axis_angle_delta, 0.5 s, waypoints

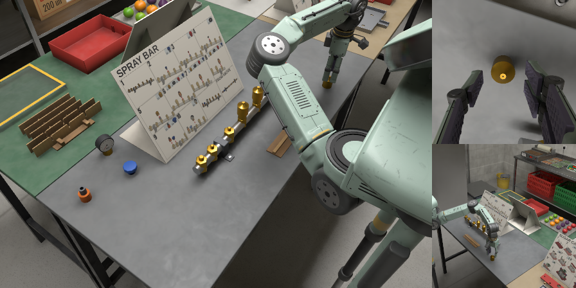R 451 -513 63, 0 0 -100, -27 96 0, 52. Base. Camera 191 548 830, 38 -55 -75, -82 -58 0

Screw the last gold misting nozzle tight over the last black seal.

position: 0.3 -0.1 -3.4; gripper: 4.5
base: 0.0 0.0 0.0
